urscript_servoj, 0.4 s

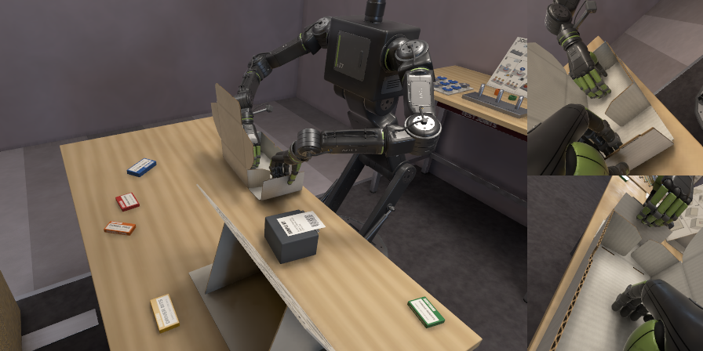R joints 48 41 -73 94 78 -48 -35, 440 -91 16, 2 1 -100, 24 97 1, 71, tips 14 2 124, 21 88 125, 4 87 125, -13 90 122, -28 91 108. L joints 56 48 -70 89 104 -62 -66, 451 169 77, 0 -5 -100, 3 100 -5, 9, tips 15 -35 124, 21 -59 126, 4 -58 126, -12 -59 122, -27 -62 109. Torso joints 473. Base. Camera 1045 998 729, -44 -72 -53, -87 50 3
servoj([0.8384, 0.7083, -1.2657, 1.6392, 1.3642, -0.8302, -0.6043]) # right
rq_move(67) # right
set_thumb([0.014, 0.002, 0.124]) # right
set_index([0.021, 0.088, 0.125]) # right
set_middle([0.004, 0.087, 0.125]) # right
set_ring([-0.013, 0.090, 0.122]) # right
set_little([-0.028, 0.091, 0.108]) # right
servoj([0.9721, 0.8437, -1.2220, 1.5465, 1.8133, -1.0861, -1.1456]) # left
rq_move(232) # left
set_thumb([0.015, -0.035, 0.124]) # left
set_index([0.021, -0.059, 0.126]) # left
set_middle([0.004, -0.058, 0.126]) # left
set_ring([-0.012, -0.059, 0.122]) # left
set_little([-0.027, -0.062, 0.109]) # left
set_torso([0.473])
set_base([0.000, 0.000, 0.0000])

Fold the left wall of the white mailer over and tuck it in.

servoj([0.8091, 0.7052, -1.2711, 1.6072, 1.3831, -0.8034, -0.6513]) # right
rq_move(75) # right
set_thumb([0.015, 0.006, 0.124]) # right
set_middle([0.004, 0.089, 0.126]) # right
set_ring([-0.012, 0.089, 0.121]) # right
servoj([0.9738, 0.8409, -1.2221, 1.5419, 1.8141, -1.0886, -1.1462]) # left
rq_move(255) # left
set_thumb([0.015, -0.041, 0.124]) # left
set_index([0.021, -0.051, 0.126]) # left
set_middle([0.004, -0.052, 0.125]) # left
set_ring([-0.012, -0.049, 0.122]) # left
set_little([-0.027, -0.052, 0.109]) # left
set_base([0.000, 0.000, -0.0001])
